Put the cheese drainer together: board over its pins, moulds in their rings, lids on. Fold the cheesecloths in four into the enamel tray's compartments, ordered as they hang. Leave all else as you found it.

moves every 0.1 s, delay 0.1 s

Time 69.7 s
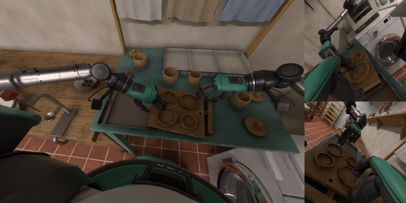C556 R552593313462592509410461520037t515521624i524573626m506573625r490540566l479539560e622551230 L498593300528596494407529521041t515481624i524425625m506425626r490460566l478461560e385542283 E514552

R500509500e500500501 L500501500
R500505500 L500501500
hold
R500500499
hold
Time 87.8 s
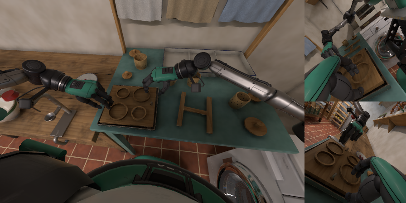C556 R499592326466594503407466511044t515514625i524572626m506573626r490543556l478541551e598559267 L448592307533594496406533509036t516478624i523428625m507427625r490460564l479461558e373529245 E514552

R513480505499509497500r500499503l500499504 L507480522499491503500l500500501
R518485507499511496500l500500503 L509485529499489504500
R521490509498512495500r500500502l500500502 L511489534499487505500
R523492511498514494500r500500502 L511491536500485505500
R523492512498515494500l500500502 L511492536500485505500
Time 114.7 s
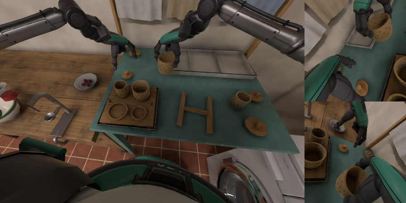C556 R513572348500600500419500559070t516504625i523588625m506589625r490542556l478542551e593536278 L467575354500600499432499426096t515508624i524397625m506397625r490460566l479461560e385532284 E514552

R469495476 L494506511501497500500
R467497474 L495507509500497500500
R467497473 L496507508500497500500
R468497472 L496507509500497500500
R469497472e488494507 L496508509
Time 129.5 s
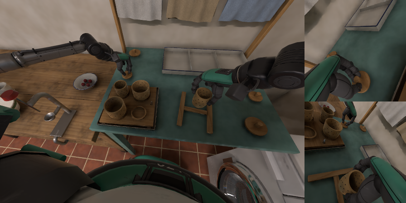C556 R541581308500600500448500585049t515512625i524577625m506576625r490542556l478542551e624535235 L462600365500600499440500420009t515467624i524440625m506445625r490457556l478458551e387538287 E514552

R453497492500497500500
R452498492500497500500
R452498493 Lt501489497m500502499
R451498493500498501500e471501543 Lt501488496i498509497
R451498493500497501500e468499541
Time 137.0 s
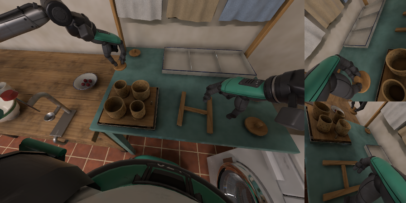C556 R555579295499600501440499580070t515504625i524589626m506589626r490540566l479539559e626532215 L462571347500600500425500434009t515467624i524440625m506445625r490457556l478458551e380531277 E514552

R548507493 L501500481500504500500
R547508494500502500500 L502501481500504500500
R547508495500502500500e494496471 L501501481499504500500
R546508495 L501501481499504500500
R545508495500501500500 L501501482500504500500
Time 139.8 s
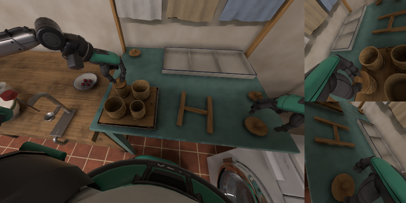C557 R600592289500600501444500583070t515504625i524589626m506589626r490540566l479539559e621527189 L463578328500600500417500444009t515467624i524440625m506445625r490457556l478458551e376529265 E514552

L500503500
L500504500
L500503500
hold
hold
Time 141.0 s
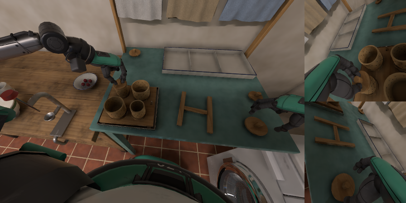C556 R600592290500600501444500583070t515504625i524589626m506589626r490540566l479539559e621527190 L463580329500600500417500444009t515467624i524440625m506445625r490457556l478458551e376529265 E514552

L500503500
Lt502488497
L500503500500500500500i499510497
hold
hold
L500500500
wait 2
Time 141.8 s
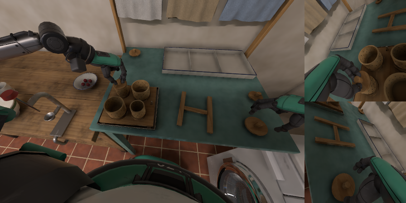C556 R600592289500600501444500583070t515504625i524589626m506589626r490540566l479539559e621527189 L463580329500600500417500444009t515467624i525441626m506445625r490457556l478458551e376529265 E514552

hold
hold
Rt500502500i500498500m500497500 Lt501492498i498507498m500501499
Rt500507500i500493500m500491500 Lt500498500i499502500
Rt500510500i500490500m500488500 Lt500501500i500499500m500499500
Rt500510500i500490500m500489500 Lt500501500i500498500m500498500
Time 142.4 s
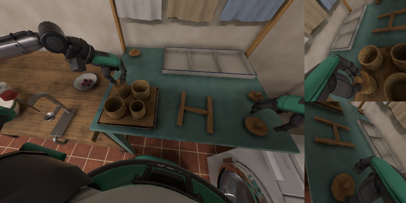C557 R600592289500600501444500583062t515508625i524585626m506584626r490540566l479539559e621527189 L463580329500600500417500444010t515468625i525440626m507445625r490457556l478458551e376529265 E514552

Rt500508500i500496500m500494500 Lt500502499m500498500
Rt500502500i500495500 Lt500502500i500497500m500497500
Rt500502500 Lt500506500i500494500m500491500r500501502l500501501
Rt500501499m500498499 Lt501511500i500487499m500485500r500502504l500502504
Rt500507499i499496499m500496499r500500498l500500499 Lt501516500i500482499m500484500r500504505l501503504
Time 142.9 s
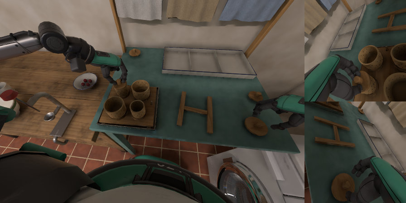C557 R600592289500600501444500583044t515516625i524576626m506576626r490540566l479539559e621527189 L463580329500600500417500444019t514471624i525436626m507438625r490457557l478459551e376529265 E514552

Rt500501500i500500499m500500499r499500500l500500501 Lt501515499i499486499r500502506l501501505
Rm500502500 Lt500509500i499496500r500500504
Ri500502500r500500501l500500501 Lt500499500i499503501m500498500r500499503l500500503
Lr500500502l500501502
L500501500t500495500r500500502l500500502
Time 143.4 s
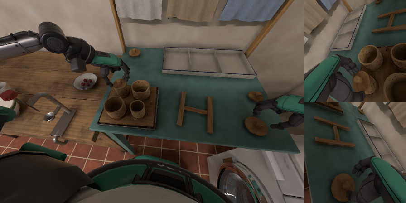C557 R600592289500600500444500583042t515518625i524575625m506575625r490540566l478539560e621527189 L463580329500600500417500444046t515485624i524423625m507425625r490459563l479461557e376529265 E514552

Lr500500502
R500500499 L500499499l501500501
L500496499
R500501498 L500491500
R501502498 L500487502500499500500
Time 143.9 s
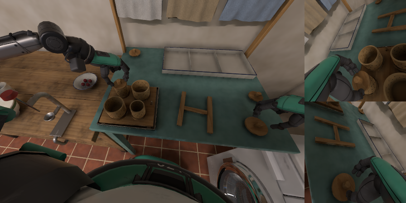C557 R600592289500600501444500583043t515518625i523576625m506576625r490540566l478539560e621527189 L463580328500600500417500444042t515482624i523425626m507424625r490459566l479461559e376529265 E514552

R501502498 L500485507500498500500
R501502499 L500486513500496500500
R500503499 L500490524500493500500
R500503499 L501496534500490500500
R500503500 L501500541500487500500
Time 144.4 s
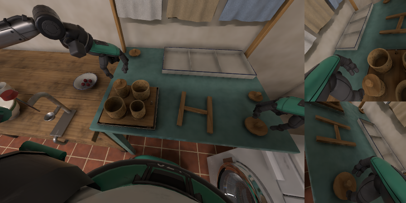C556 R600594288500600500444500583043t515518625i523576625m506576625r490540566l478539560e621527189 L463574336500600500422500438042t515482624i523425626m507424625r490459566l479461559e377530268 E514552

R500503500 L501501545500486500500
R500503500 L501502547500485500500
R500503500 L502503547501485500500
R500503500 L501504546501485500500
R500503499 L500505545501485500500e519503526
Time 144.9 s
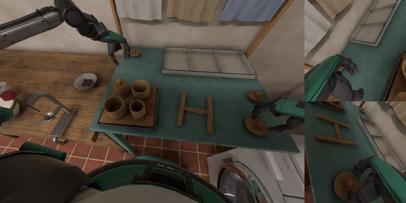C557 R600595288500600501444500583043t515518625i523576625m506576625r490540566l478539560e621527189 L464575358500600499439500421042t515482624i523425626m507424625r490459566l479461559e384533283 E514552

R500503499 L500507545501485501500
R499503500 L501509545501486501500
R500504500 L503514545501486500500
R500504500 L504517544501486500500
R501504500 L505519542501487500500
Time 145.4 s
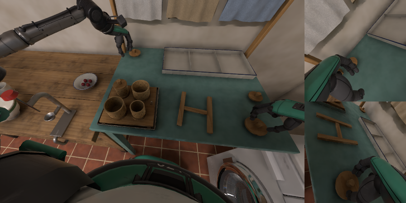C556 R600597288500600500444500583043t515518625i523576625m506576625r490540566l478539560e621527189 L464579379500600499458499409042t515482624i523425626m507424625r490459566l479461559e395536296 E514552

R500504500 L505520541501488501500
R500503500 L505521539501489501500
R500503500 L504519536501491500500e530504518
R500502500 L503516532501494500500
R500502500 L502511530501496500500
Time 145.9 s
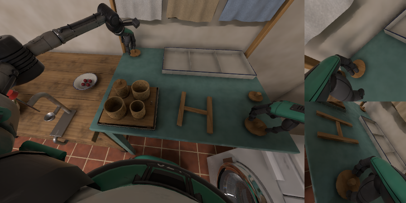C556 R600599288500600500444500583043t515518625i523576625m506576625r490540566l478539560e621527190 L467589400500600499478499402042t515482624i523425626m507424625r490459566l479461559e410540307 E514552

L502510527
R500501500 L501508525501498500500
R500501500 L502507522
L502506520
L501504515
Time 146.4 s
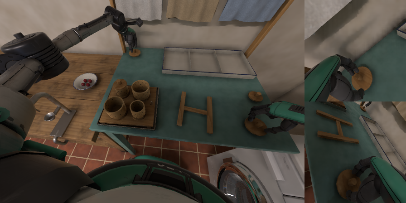C556 R600600288500600500444500583043t515518625i523576625m506576625r490540566l478539560e621527190 L468593412501600499481499402042t515482624i523425626m507424625r490459566l479461559e425541313 E514552

R500500500 L500502510
L500501505
R499500500
L500500501
hold
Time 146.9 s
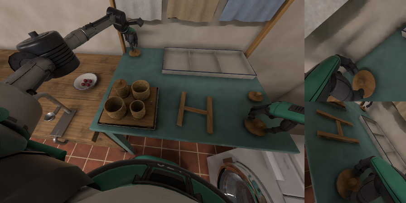C556 R600600288500600500444500583043t515518625i523576625m506576625r490540566l478539560e622527190 L468595417500600499481499402042t515482624i523425626m507424625r490459566l479461559e432542315 E514552

hold
hold
R500500499
hold
hold
L500499500
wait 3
L500500500
L500501500
L500504501
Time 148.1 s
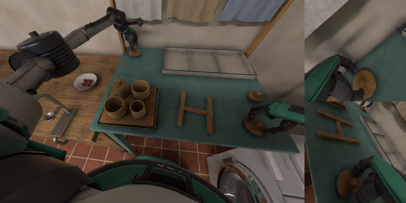C556 R600600288500600500444500583043t515518625i523576625m506576625r490540566l478539560e621527190 L468595417500600499481500402042t515482624i523425626m507424625r490459566l479461559e432541315 E514552

L499506502
L500508502
L500509501
L500509501
L499507501
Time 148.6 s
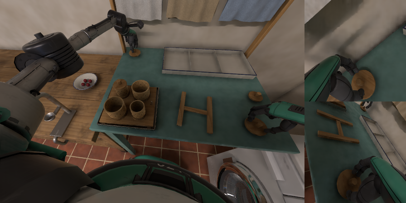C556 R600600288500600500444500583043t515518625i523576625m506576625r490540566l478539560e621527190 L468598418500600499481499402042t515482624i523425626m507424625r490459566l479461559e435543315 E514552

L500504500
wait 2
L500500500
hold
L500500500
hold
Rt500506499i500496500m500496500 Lt500496500i500506500m500505500
Rt500506499
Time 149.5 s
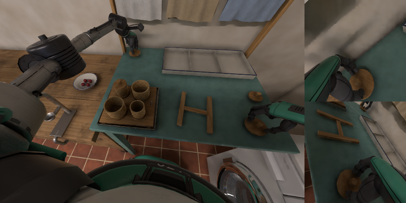C556 R600600288500600500444500583043t515518625i523576625m506576625r490540566l478539560e621527190 L468600418500600499481500402042t515482624i523425626m507424625r490459566l479461559e436544315 E514552

Rt500506500i500496500m500496500 Lt500496500i500506499m500505500
Ri500496500m500496500 Lt500496500i500506499m500505500
Rt500502500i500496500m500496500 Li500506500m500505500
Rt500504500i500496500m500496500 Lt499496500i500504500m500505500
Ri500496500m500496500 Lt499496500i500504500m500505500
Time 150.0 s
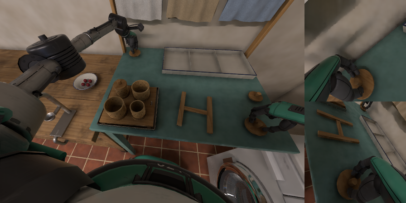C556 R600600288500600500444500583030t515525624i523569625m506569625r490540566l478539560e621527190 L468600418500600499481499402028t516476624i523434625m506432625r490459566l479461559e436544315 E514552

Rt500503500i500496500m500496500 Lt500496500i500505500m500505500
Rt500504500i500496500m500496500 Lt500496500m500505500
Ri500496500m500496500 Lt500496500i500504500m500505500
Rt499504500i500496500m500496500 Lt500496500i500505500m500505500
Rt499504500i500496500m500496500 Lt500495500i500505500m500505500
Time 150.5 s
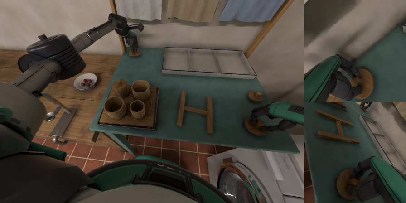C556 R600600288500600500444500583019t516530624i523563625m506563625r490540566l478539560e621527190 L468600418500600499481499402016t515471624i523440625m506440625r490459566l479461559e436544315 E514552

Rt500504500i500496500m500495500 Lt500501500i500501500m500505500
Rt500499500i500496500m500495500 Lt500499500i500502500m500501500
Rt500499500i500501500m500495500 Lt501493498i499504498m500502498
Rt500505498i500499499m500499499 Lt501487497i499506498m499503498r500500497l500500498
Rt501512497i499497499m500499499r500500498l501500498 Lt501488497
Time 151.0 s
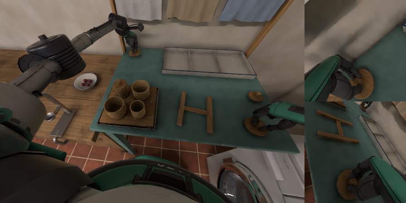C556 R600600288500600501444500583013t515530625i524560626m506558626r490540566l478539560e622527190 L468600418500600499481500402013t515471625i524443626m507443625r490459566l479461559e436544315 E514552

Rt501513497i499496499m500499498r500500497 Lr500500497l501500497
Rt501510498l501501497 Li499506498m500504498r500500497l501499497
Rt501508498i499495498m500496498r500500497 Lr500500497
Ri499494498r500500497l501500497 Lr500500497l500500498
Rl500500498 Lr500500497l500500498
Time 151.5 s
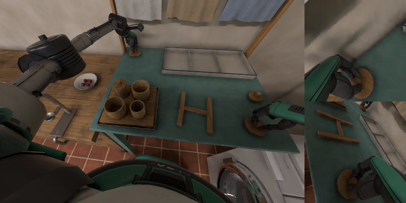C556 R600600288500600500444500583011t515534624i523561625m506559625r490541562l479540557e621527190 L468600418500600499481500402010t515469624i524443626m506444625r490460561l479460555e436544315 E514552

Rr500500497l500500498
Rt501509497l500500498 Lr500499497l500499498
Rr500501497l500501498
Rl500501498
Rr500501498l500501498 Li498507498r499499499l500499499
Rt501510497i499494498r499501498l500501498
R500499500
R500497500i499493498m499495498r499501499l500501499 Lr500499499l500499499
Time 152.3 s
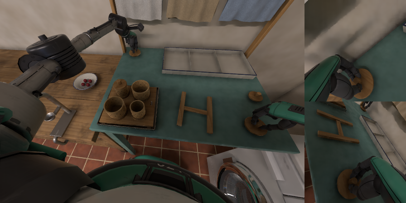C556 R600600288500600500444500583011t515534624i523560625m507559625r490541557l478541552e621527190 L468600418500600499481500402010t515469624i524443626m506444625r490458557l478459552e436544315 E514552

R499493501t501511497r500501499 Lt502489497
R498489501 Lr500499499
R496484501
R494480500r500501500 Lt502488497
R490477501
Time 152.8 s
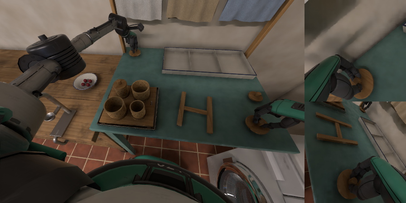C556 R600596289500600500444500583010t515534624i524560625m506558625r490543556l478542551e621527189 L468600418500600499481500402010t515469624i524443626m506444625r490457556l478458551e436544315 E514552

R484476502
R475478503499499501500 Li499508497
R466481503499498501500 Lt501488496m500504498
R460486505500498500500 Lt501487496
R456489506500498500500
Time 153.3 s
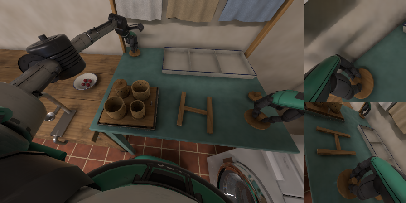C556 R590586290500600500443500582010t515534624i524560625m506558625r490543556l478542551e621527190 L468600418500600499481500402010t515468624i524443626m506444625r490457556l478458551e436544315 E514552

R453490507500497500500 Lt502487496m500505498
R452490506500497501500
R451491506500497501500
R451492506
R449491506501497500500
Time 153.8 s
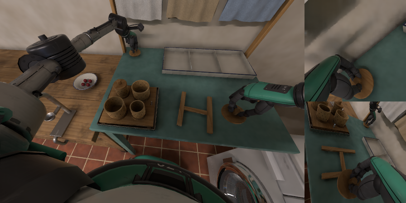C556 R566581293500600500440500580010t515534624i524560625m506558625r490543556l478542551e625530203 L468600418500600499481500402010t514468624i525443626m507444625r490457556l478458551e436544315 E514552

R448490506500497500500
R448490506500497500500e498507555
R449491505500498501500e493504557
R450491503501498501500
R450492502500497500500
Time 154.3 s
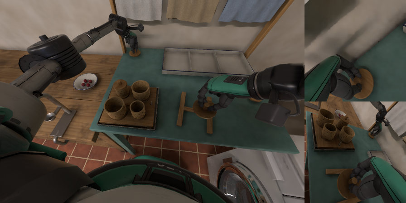C556 R541576296500600500436500577010t515534624i524560625m506558625r490543556l478542551e625534228 L468600418500600500481500402010t514468624i525443626m507444625r490457556l478458551e436544315 E514552

R450489504501497500500 Lt503487496
R451490505500497500500
R451491505500498501500t500511496i499492497
R452492506500498501500e466496549
R451494506501497500500e462494545
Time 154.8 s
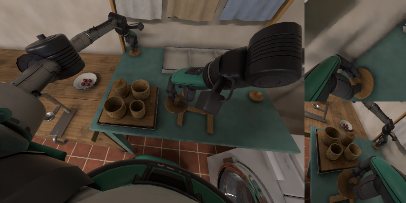C557 R518572297500600500433500574010t515534624i524560625m506558625r490543556l478542551e614535257 L468599418500600499481500402010t515468624i525443626m507444625r490457556l478458551e435543315 E514552

R451495507501496500500e459495541
R450497506501496501500e457497537
R450500504500496501500e456499533 Lt503487496i497509497
R449499504500495501500e454498529
R449498505500495501500
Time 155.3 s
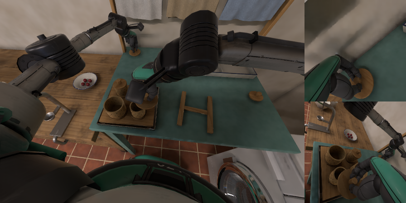C557 R491569301500600500428500570010t514534624i524559625m506558625r490543556l478542551e593533277 L468599418500600499481500402010t515468624i524443626m507444625r490457556l478458551e435543315 E514552

R452500505501495500500
R456501505501496500500
R463503504501496501500
R470505503500497501500t502511497m501497499
R481507502500498501500
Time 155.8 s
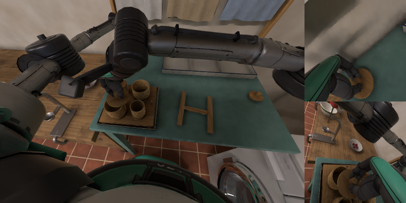C557 R468570303500600500423500564010t514534624i524559625m506558625r490543556l478542551e572532287 L468600418500600499481500402010t515468624i524443626m507444625r490457556l478458551e435543315 E514552

R489509501
R496510500
R498509499
R499506499
R499504499
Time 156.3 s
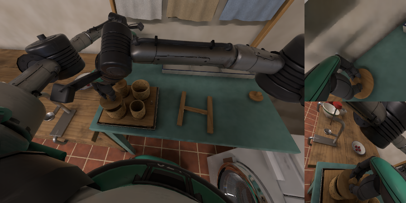C557 R462574304499600500422500562010t514534624i524559625m507558625r490543556l478542551e566535288 L468600418500600499481500402010t515468624i524443626m507444625r490457556l478458551e435543315 E514552

R500502500
R500501500t503511497m499496498
hold
hold
hold
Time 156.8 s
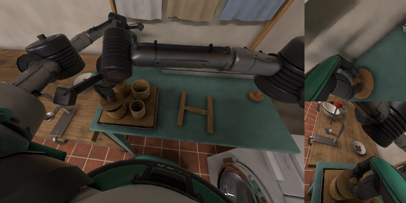C557 R461576304499600500422500562010t515534624i524560625m506558625r490543556l478542551e566535288 L468600418500600499481500402010t515468624i524443626m507444625r490457556l478458551e435543315 E514552

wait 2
R500500499
hold
R500502499
R500504499
R500505500
R500505500 Lt501487496m499504499
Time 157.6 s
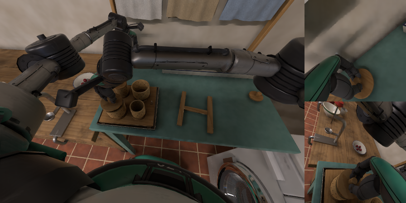C557 R461577303499600500422500562010t515534624i524560625m506558625r490543556l478542551e566536288 L468600418500600499481500402010t515468624i524443626m507444625r490457556l478458551e435543315 E514552

R500504500
R500504500e500498500
R500504500i498492498
R500504500
R500504499
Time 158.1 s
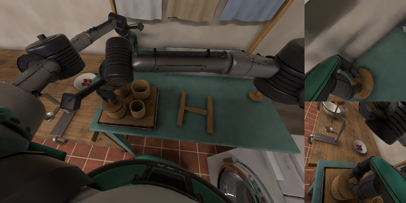C557 R461579303499600500422500562010t515534624i524560625m506558625r490543556l478542551e566536288 L468600418500600500481500402010t515468624i523443626m506444625r490457556l478458551e435543315 E514552

hold
hold
hold
hold
R500501500
R500502500
hold
R500503499i498491497m500498500
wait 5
R500500500500500500500
hold
hold
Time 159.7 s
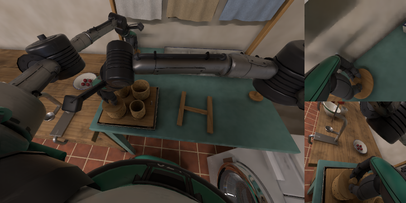C557 R461580303499600500422499562010t515534624i524560625m506558625r490543556l478542551e566537288 L468600418500600499481500402010t515468624i523443626m506444625r490457556l478458551e435543315 E514552

hold
R500500500
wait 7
Rt501509498i499493498
Rt500503499i499497499m500499499
Rt500499500i500501500m500501500
Rt500499500
Rt500498500i500502500m500502500
Rt500498500i500502500m500503500
Rt500495500i500505500m500507500r500499501l500500501 L499500500
Rt501488500i500510500m500512500r500498503l500498504
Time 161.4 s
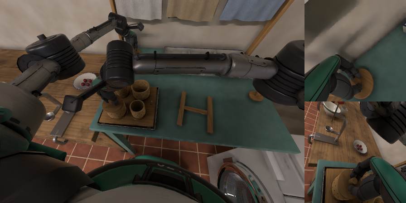C557 R461580303499600500422499562016t515531624i524562626m506561625r490543556l478542551e566537288 L468600418500600499481500402010t515468624i523443626m506444625r490457556l478458551e435543315 E514552

Rt501483499i500512500m500514500r500497505l500499503
Rt501484499r500498506l501498505
Rt500494500l500500503 Lt501487497m500504498
Rt500501501l500500503
Rt500504501r500500502l500500502
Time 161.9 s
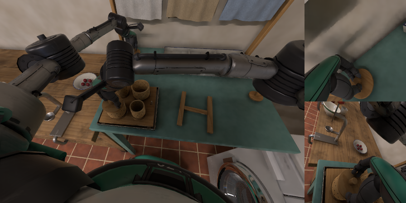C557 R461580303499600500422499562046t515514624i524575626m506575625r490540563l478540556e566537288 L468600418500600500481500402010t514469624i523443626m506444625r490457556l478458551e435543315 E514552

R500501500t500504500r500500502
R501502500500500499500r500500502 L501500500
Rt499502500r500500502l501500501 L501499500
R500499500t499502500 L500497499
R500495500m501500500 L500495499
R500490499l500499501 L500492498
